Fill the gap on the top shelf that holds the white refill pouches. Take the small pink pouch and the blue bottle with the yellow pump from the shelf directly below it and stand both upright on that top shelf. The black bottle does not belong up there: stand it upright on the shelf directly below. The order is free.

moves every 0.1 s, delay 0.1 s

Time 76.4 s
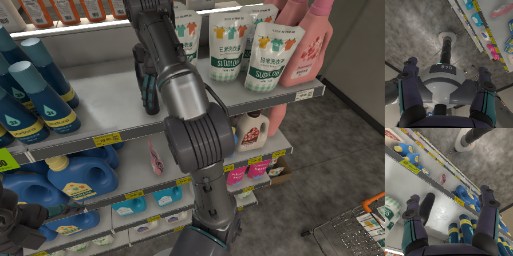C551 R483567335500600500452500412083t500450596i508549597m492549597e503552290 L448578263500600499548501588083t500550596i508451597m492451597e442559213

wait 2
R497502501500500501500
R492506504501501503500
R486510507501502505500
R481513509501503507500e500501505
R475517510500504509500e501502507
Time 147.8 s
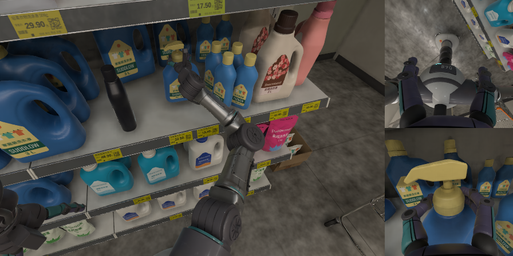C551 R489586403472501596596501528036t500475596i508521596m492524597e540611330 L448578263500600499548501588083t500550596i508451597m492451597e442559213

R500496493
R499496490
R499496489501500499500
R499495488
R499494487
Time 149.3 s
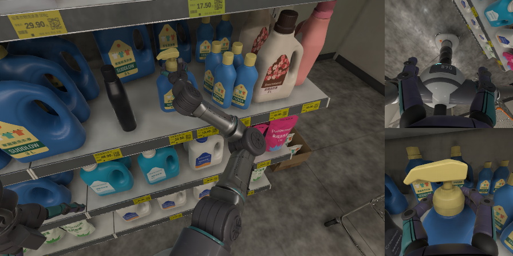C551 R486582383472500596596500528036t500475596i508521596m492524597e541614329 L448578263500600499548501588083t500550596i508451597m492451597e442559213

R494493479
R493493479
R493493478
R493493477500499500500
R493493477
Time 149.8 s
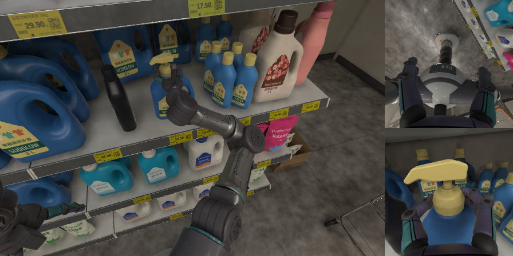C551 R482579372471500596596499529036t500475596i508521596m492524597e540611330 L448578263500600499548501588083t500550596i508451597m492451597e442559213

R492493477500499499500
R490494478500499499500
R489495479500498500500
R490495481
R490496482
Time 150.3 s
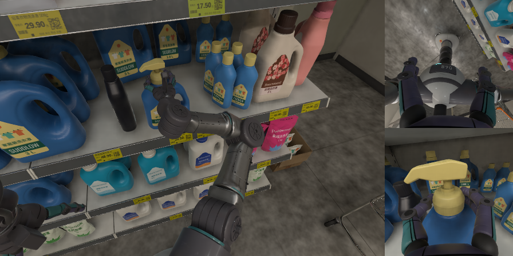C551 R478577361469500595595500531036t500475596i508521596m492523596e537604331 L448578263500600499548501588083t500550596i508451597m492451597e442559213

R489496483501499499500
R488496483501498499500
R487496484500498500500e487486501
R487496485e488487502
R487497486500498499500e489486500
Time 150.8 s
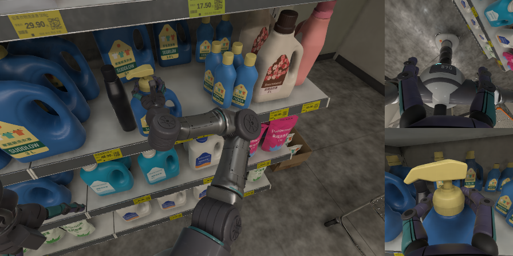C551 R472575352467500594594499533036t500475596i508521596m492524597e533596331 L448578263500600499548501588083t500550596i508451597m492451597e442559213

R487496486
R487496486500498500500
R487497487500498500500
R487497488
R488497489501499500500
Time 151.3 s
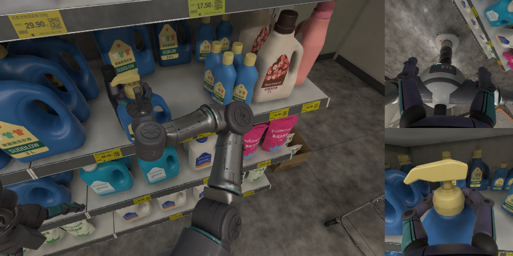C551 R463574344463500593593500537036t500475596i508521596m492523597e526588331 L448578263500600499548501588083t500550596i508451597m492451597e442559213

R489498490501498500500
R489498492500498499500
R490498493
R491498493500499500500i500469487
R493498493
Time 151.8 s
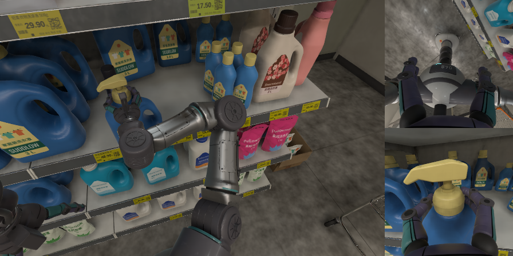C551 R457574339461500592592499539036t500475596i508521596m492524597e520583330 L448578263500600499548501588083t500550596i508451597m492451597e442559213

R495498495
R497498497501499499500
hold
hold
R501498499500500500500
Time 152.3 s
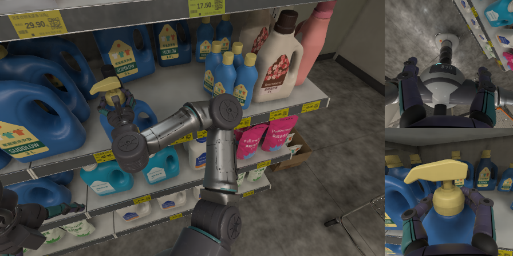C551 R455574337460500592592499540036t500475596i508521597m492524597e518581329 L448578263500600499548501588083t500550596i508451597m492451597e442559213

hold
R500496499 L500498499
R500493499e501492498 L501495499e500495500
R500490499e501488498 L501492499e500491500
R501488499e500487500 L500488499e500488499
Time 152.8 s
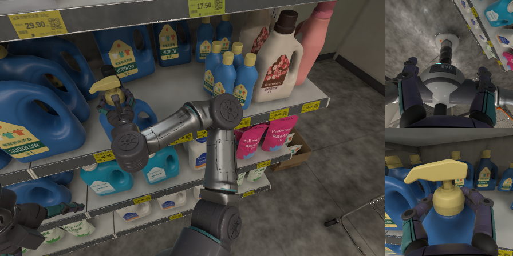C551 R455574337460500592592500540036t500475596i508521597m492524597e518581329 L448578263500600499548501588083t500550596i508451597m492451597e442559213

R501484499e500485500 L500485499e500485500
R500481499e500481500 L500482500e500482500
R500478499e499479500 L501480499e500480500
R500475499e500478499 L501477499e501479501
R501472499e500477499 L500474499e502479502
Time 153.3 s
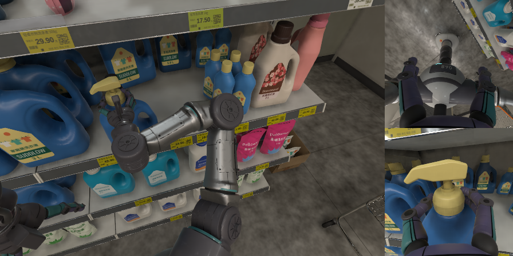C551 R455574337460500592592500540036t500475596i508521597m492524597e518581329 L448578263500600499548501588083t500550596i508451597m492451597e442559213

R501474499e500477499 L500475499e502479501
R500476499e500478499 L500477499e501479501
R500477499e499479500 L500479499e500480500
R500478499e500479500 L501480499e500479500
R501478499e500479500 L501479499e500479500
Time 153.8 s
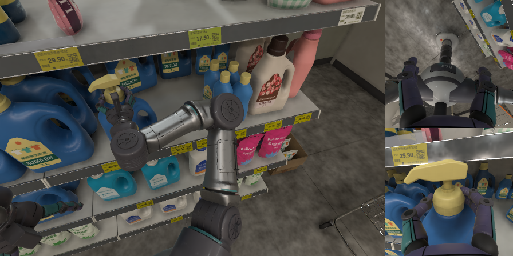C551 R455572337460500591591500540036t500475596i508521597m492524597e518580328 L448576263500600499548501588083t500550596i508451597m492451597e443559214

R501477499e500478500 L500478499e500479500
R500477499e500478500 L500478499e500479500
R500478499e500478500 L500480499e500479500
R500477499e500479500 L501479499e500479500
R501478499e500479500 L501479499e500479500
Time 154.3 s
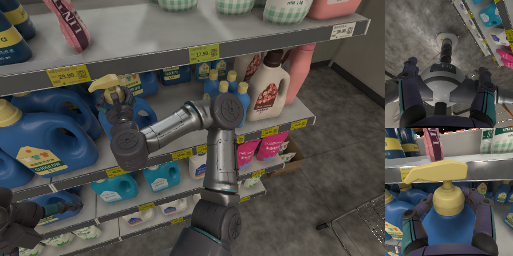C551 R455572337460500592592500540036t500475596i508521597m492524597e518580328 L448576263500600499548501588083t500550596i508451597m492451597e443559214

R501477499e500478500 L500478499e500479501
R500477499e500478499 L500478499e500479500
R500478499e500478500 L500479499e500479500
R500478499e500479500 L501480499e499479500
R501476499e500478500 L501479499e500479500
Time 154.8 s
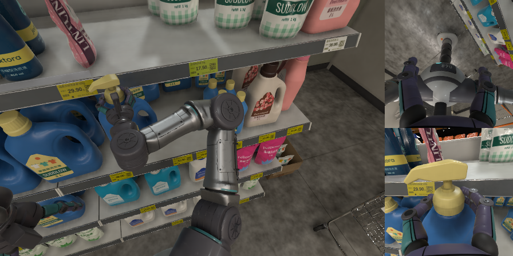C551 R455572337460500592592500540036t500475596i508521597m492524597e518580328 L448576263500600499548501588083t500550596i508451597m492451597e443559214

R501477499e500478500 L500478499e500479500
R500478499e500479500 L500479499e500479500
R500479499e499479500 L500480499e500479500
R500477499e500478499 L500478499e501479500
R501477499e500478499 L501478499e500479500
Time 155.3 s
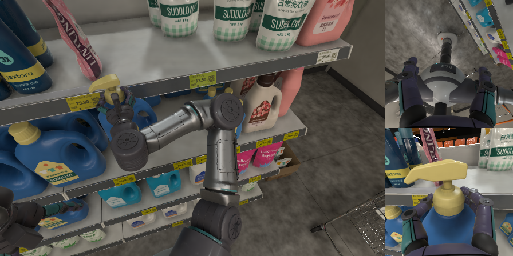C551 R455573337460500592592500540036t500475596i508521597m492524597e518580328 L448577263500600499548501588083t500550596i508451597m492451597e442559214

R501476499e500478500 L501478499e500479501
R501477499e499479500 L500479499e500479500
R500477499e499479500 L500479499e500479500
R500478499e499478500 L501480499e500479500
R500478499e500478499 L501479499e500479500
